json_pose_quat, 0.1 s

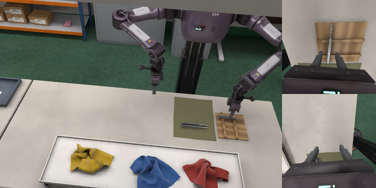R 378 -269 1003, 0 0 -100, -100 0 0, 70. L 412 221 874, 0 0 -100, 99 -11 0, 42. Base. Camera 1524 -283 2130, -69 -4 -72, -9 100 3
{"right": {"position": [0.378, -0.269, 1.003], "rotation": [0.001, -0.707, 0.707, -0.001], "gripper": 0.070}, "left": {"position": [0.412, 0.221, 0.874], "rotation": [0.002, 0.743, 0.669, -0.001], "gripper": 0.042}, "base": [0.000, 0.000, 0.000]}

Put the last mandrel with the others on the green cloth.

{"left": {"position": [0.411, 0.221, 0.859], "rotation": [0.002, 0.744, 0.669, -0.001], "gripper": 0.045}}
